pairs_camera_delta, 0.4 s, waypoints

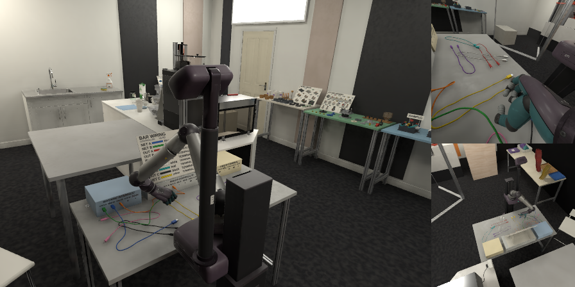R -259 309 1475, 6 68 73, 99 5 -13, 11, tips 18 29 106, 17 65 108, 6 43 74, -10 40 66, -21 39 59. Base. Camera 901, 4 -94 -34

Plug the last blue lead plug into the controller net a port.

position x=+19 y=+87 z=-68 rotation rx=+0.4 ry=+26.7 rz=+11.5 thumb thumb_x=+0 thumb_y=+0 thumb_z=+0 index index_x=+0 index_y=+0 index_z=+0 middle middle_x=+0 middle_y=+1 middle_z=-1 ring ring_x=+0 ring_y=+0 ring_z=+0 little little_x=+1 little_y=+0 little_z=+0 | base forward=+0 left=+0 turn_left=+0.0
